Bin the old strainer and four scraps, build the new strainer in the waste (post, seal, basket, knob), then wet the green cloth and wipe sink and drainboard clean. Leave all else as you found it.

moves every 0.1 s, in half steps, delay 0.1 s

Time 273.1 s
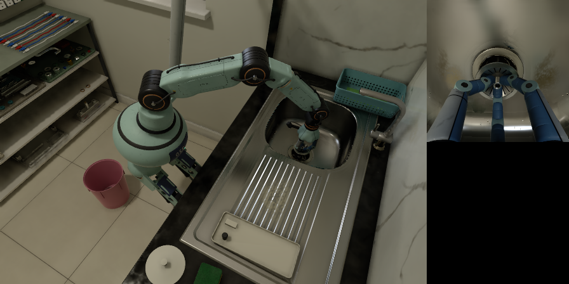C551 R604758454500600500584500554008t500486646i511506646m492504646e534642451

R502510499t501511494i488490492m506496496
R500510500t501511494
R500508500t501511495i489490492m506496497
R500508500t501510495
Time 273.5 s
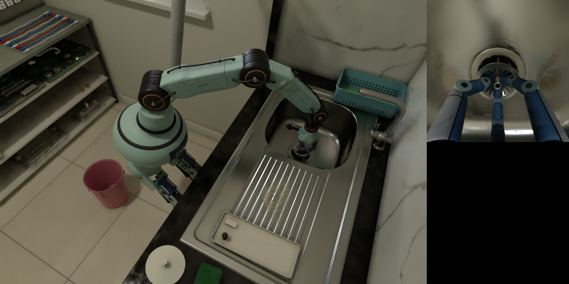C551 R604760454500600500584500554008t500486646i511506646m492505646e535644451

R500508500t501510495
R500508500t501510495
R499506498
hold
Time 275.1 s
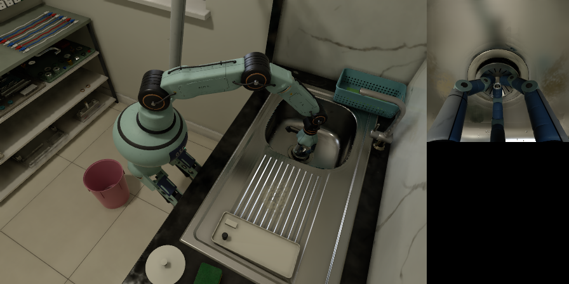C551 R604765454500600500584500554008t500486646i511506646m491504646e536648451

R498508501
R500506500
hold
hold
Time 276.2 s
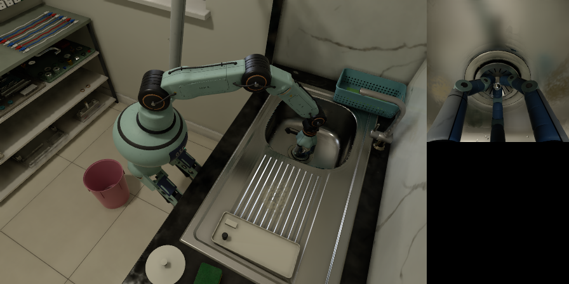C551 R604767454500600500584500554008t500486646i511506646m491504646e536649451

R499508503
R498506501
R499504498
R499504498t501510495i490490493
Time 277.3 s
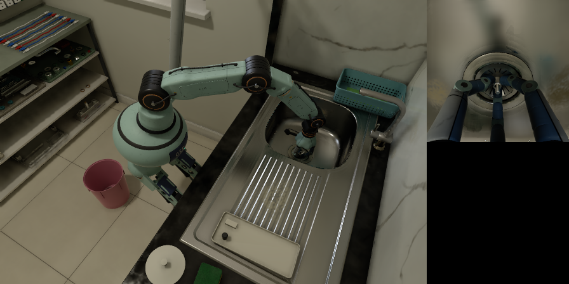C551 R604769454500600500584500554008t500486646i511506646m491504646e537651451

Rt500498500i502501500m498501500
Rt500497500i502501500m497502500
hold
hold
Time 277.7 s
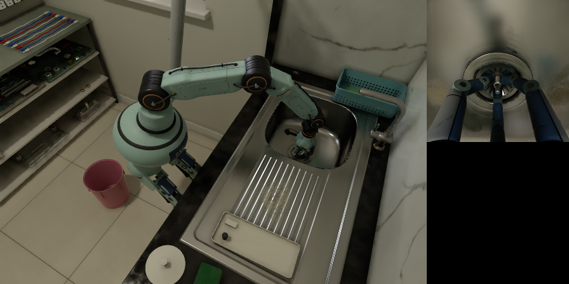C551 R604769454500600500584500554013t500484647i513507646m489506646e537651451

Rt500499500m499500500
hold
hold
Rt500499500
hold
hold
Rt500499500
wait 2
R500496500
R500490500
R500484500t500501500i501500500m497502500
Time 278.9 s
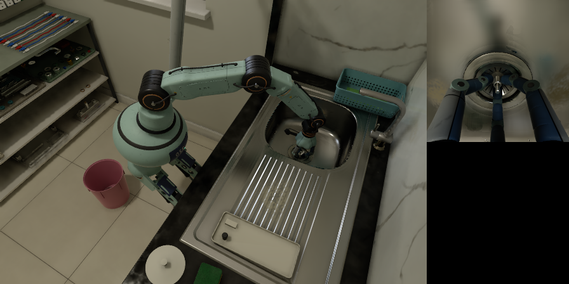C551 R604768454500600500584500554015t500482646i513508646m488506646e537651451

R500480500i501501500
R500478500
R500476500m499501501
R502476499t500500501
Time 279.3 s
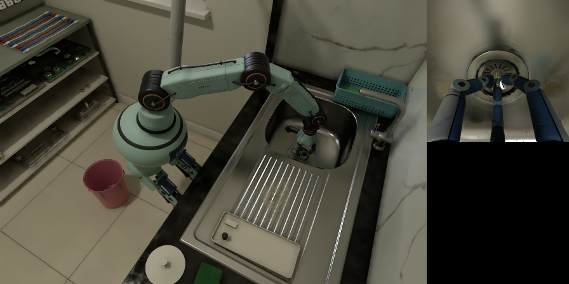C551 R603764454500600500584500554017t500483646i514508646m486508646e536647451

R502478499
R500484500
R500488500
hold
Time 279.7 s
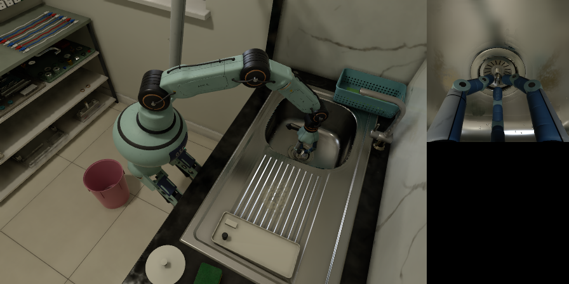C551 R604760454500600500584500554018t500483647i514508647m485508647e535644451

hold
R500500500
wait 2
R500478500t500493500i506504500m494504500
R500452500500502500500
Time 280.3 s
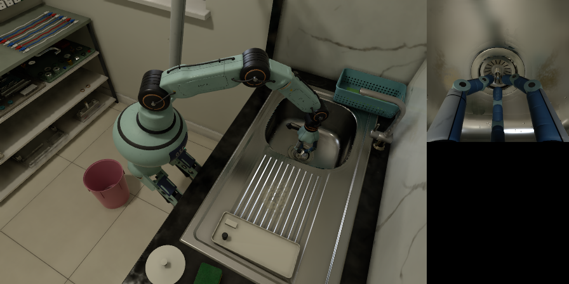C551 R604759454500600500584500554018t500483647i514509647m485508647e535644451

R500426500500504500500
R498410497500504500500i503501500
R491402494500504500500
R484404489501504502500
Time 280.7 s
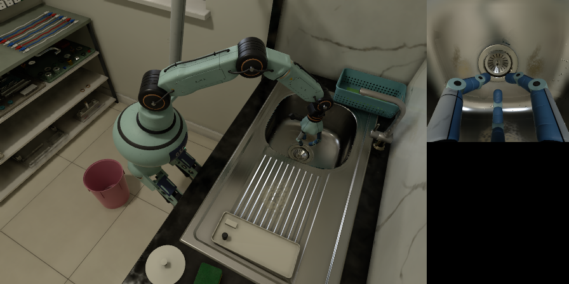C551 R603741454501600500586500551031t500476647i520512646m480512647e531634451

R479412480501506502500
R473416472498510501500
R464418464498510501500
R458424458501510502500
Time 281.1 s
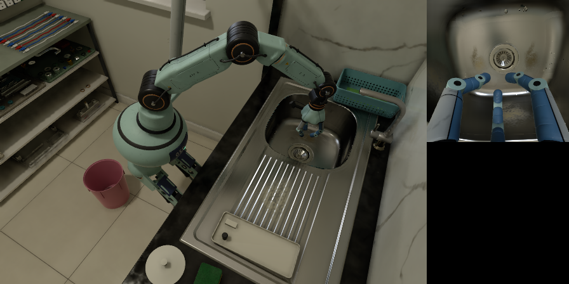C551 R598722449501600500589500546032t500476647i521512646m480512647e523619448

R456430452501510502500
R453436449499510503500
R447446444499510503500
R442456437500510500500
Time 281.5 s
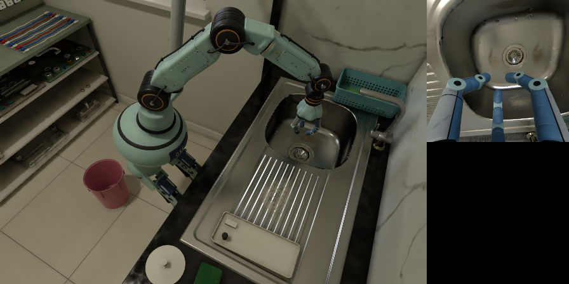C551 R588707438500600500592500540032t500476647i521512646m480512647e511606444

R444474431500510500500
R446488427499508503500
R447496425499508503500
R444498424500508500500
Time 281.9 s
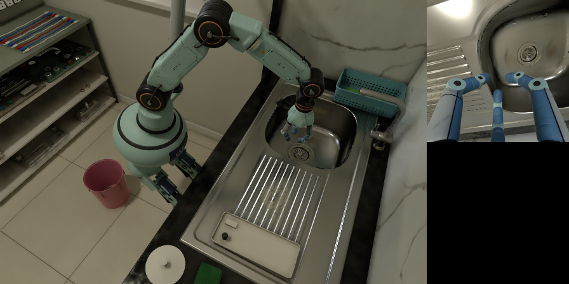C551 R575702422500600500594500533032t500476647i521512646m480512647e501598439

R442498421500508500500
R441500419498508501500
R443502422498508501500
R443500422498508501500
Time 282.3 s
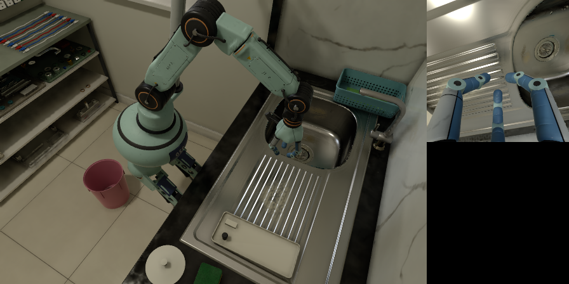C551 R562702405500600500596499527032t500476647i521512646m480512647e494595434

R444500424499508503500
R446500423499508503500
R445498421498508501500
R442498421498508501500
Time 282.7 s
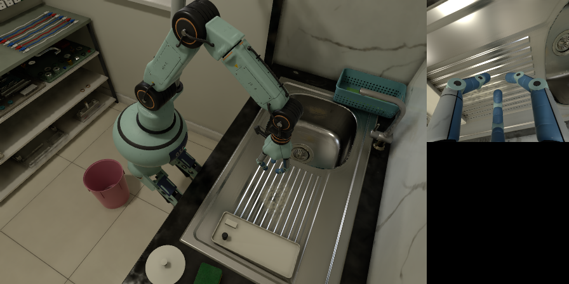C551 R550702387500600500598500521032t500476647i521512646m480512647e489593429

R443500422500508500500
R444500420500508500500
R444500420498508501500
R443500422498506501500
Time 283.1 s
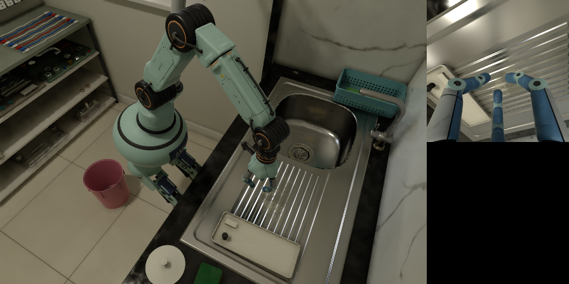C551 R537701370500600501599500515032t500476647i521512646m480512647e485593423

R443500422498506501500
R442498421498508501500
R444498420498510501500
R447502422498508501500
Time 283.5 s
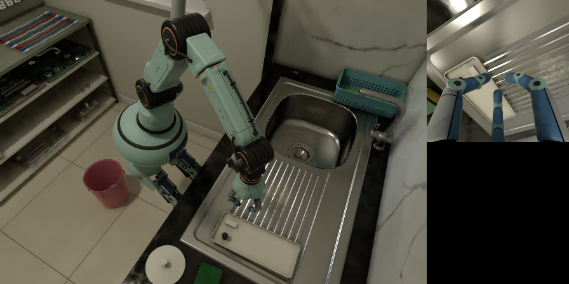C551 R524701352500600501600500509032t500476647i521512646m480512647e483595416

R450508425498506501500
R451514432498506501500
R460524447
R471532461500502500500
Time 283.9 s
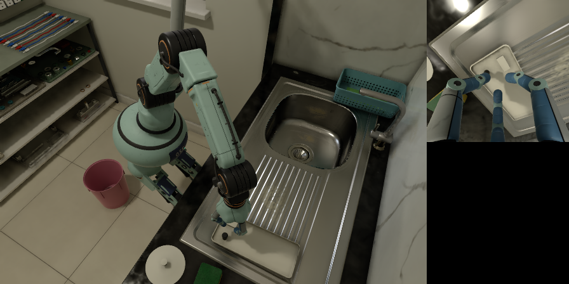C551 R513703336500600500600500504032t500476647i521512646m480512647e481600407

R484526474
R491518485
R494510494
hold
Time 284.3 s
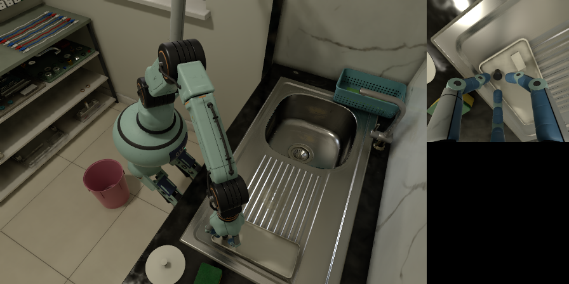C551 R510709331500600501600500504032t500476647i521512646m480512647e481604401

R500500500
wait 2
R501504502t500503499i497499499m504498499
R499508503t500507498i493496498m508495497
R499512506t500503499i498499499m503498499
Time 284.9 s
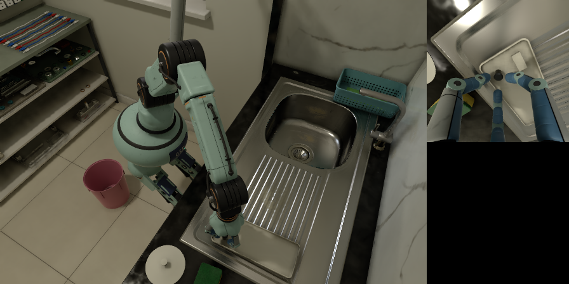C551 R510709331500600500600500504031t500477647i520512646m480512647e481604401

R499516506t500499501i501500501m498501501
R499514503t500497501
R498512501
R498512501
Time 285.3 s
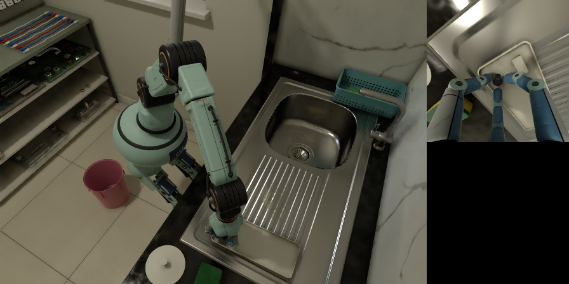C551 R510712332500600500600500504026t500479647i519511646m482510646e481604400

R501512502
R501510502
R500508500
hold
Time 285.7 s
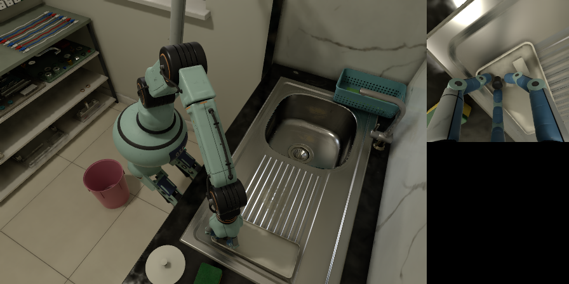C551 R510714332500600500600500504028t500478647i519511647m481511647e481605400

hold
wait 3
Rt500505500i495498500m505497500
hold
Rt500505500i495498500m505497500
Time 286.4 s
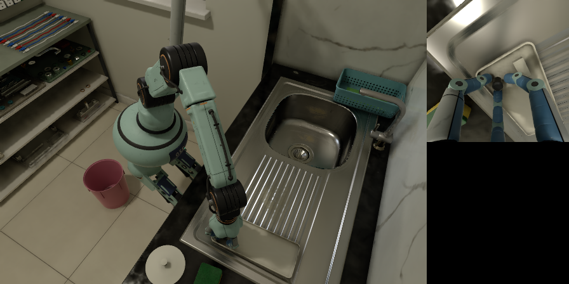C551 R510715332500600500600500504024t500480647i517510647m483510647e481605400

Rt500505500i495497500m505497500
Rt500505500i496497500m505497500
Rt500505500i495497500m505497500
Rt500503499i496497498m505497498
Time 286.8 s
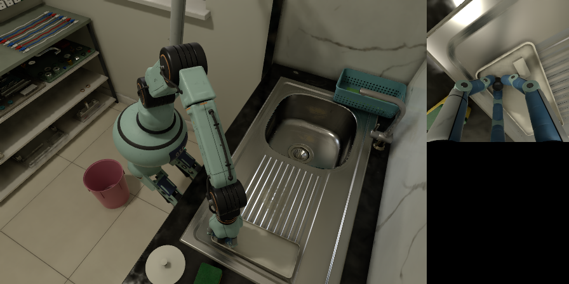C551 R510715332500600500600500504013t500486647i513508647m488507648e481605400

Rt500509495i488493492m513493492
Rt500515491i481489486m520489486
Rt500517490i479488485m521488484
Ri480488487m520488486
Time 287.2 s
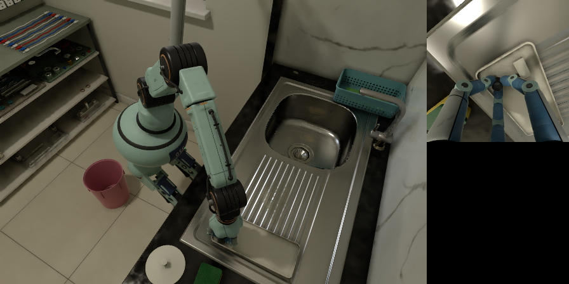C551 R510715332500600500600500504009t500487646i511507646m490507646e481605400

Rm519487486
hold
hold
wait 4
R500492500
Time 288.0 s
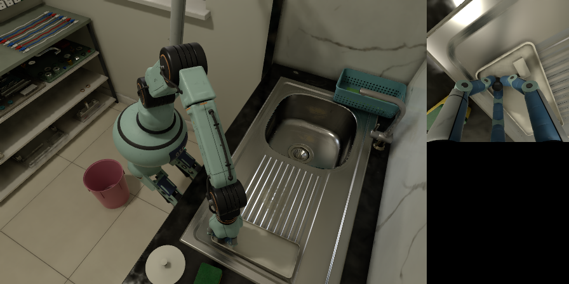C551 R510715332500600500600500504009t500487646i511507646m490506646e481605400

R501484502
R499482503i481488487m518486487
R498482501
R499482498
